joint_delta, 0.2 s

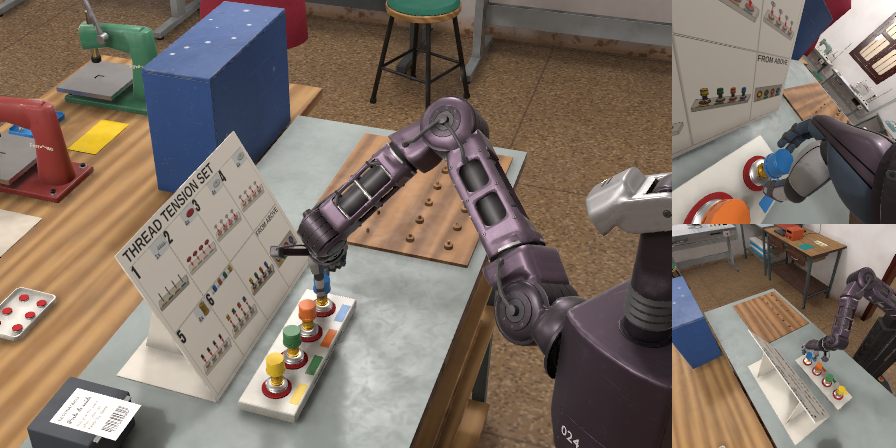R joints 27 126 -67 111 77 -69 130, 151 -600 84, 0 0 -100, -59 -81 0, 44, tips 12 11 104, 20 67 106, 5 68 105, -8 33 50, -18 33 45. Torso joints 606. Base. Camera 860 537 1127, -45 -69 -57, -83 56 -2

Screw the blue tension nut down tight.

R505507491509485519483502t500498500i500501500m500501500r499501503l500500503
